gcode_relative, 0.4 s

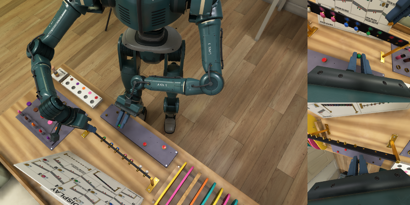R 505 -154 177, -6 41 -91, -19 -90 -40, 6. L 436 -63 102, 71 -33 -62, -38 -92 6, 13. Base. Camera 808 174 1037, -47 -10 -88, -16 99 -3

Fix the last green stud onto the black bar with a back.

T1 G91 G1 X22.8 Y-9.7 Z-28.4 A5.2 B15.6 C-6.0 S6.3
T2 G91 G1 X25.3 Y-52.3 Z9.6 A-10.1 B-26.8 C-1.5 S0.0
